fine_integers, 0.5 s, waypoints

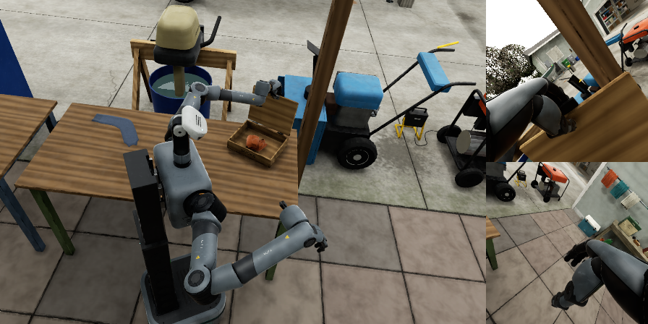R 380 -425 402, -8 2 -100, 98 -16 -9, 73, tips 16 2 124, 28 91 125, 6 91 125, -17 91 121. L 752 543 310, 32 24 -91, -73 -55 -40, 24, tips 17 -27 124, 25 -67 125, 6 -67 125, -14 -67 121. Base. Camera -165 -936 1524, 31 62 -72, 92 -38 7
37965,-42520,40241,-23385,-19948,831,7259,1641,217,12376,2762,9113,12472,560,9139,12454,-1658,9147,12124,75203,54337,30965,-24685,12267,-2590,2373,1658,-2672,12356,2534,-6713,12498,560,-6677,12501,-1441,-6744,12115,0,0,0

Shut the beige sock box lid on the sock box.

37942,-42523,40248,-23390,-19951,826,7292,1649,188,12375,2741,9095,12469,560,9133,12455,-1635,9093,12122,71580,51386,31058,-24480,12110,-2848,2426,1635,-2621,12367,2529,-6733,12503,560,-6686,12518,-1478,-6751,12101,21,0,0
